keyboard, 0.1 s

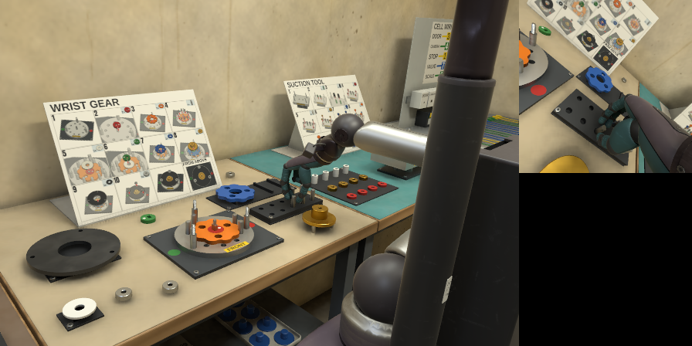R 111 442 1057, -4 100 4, -73 -6 68, 15, tips 15 31 124, 23 62 126, 6 62 125, -10 40 66, -22 39 59. Base. Camera 1338, 2 34 94, 100 -5 0

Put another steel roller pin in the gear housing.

> x10 index 0 -2 -1
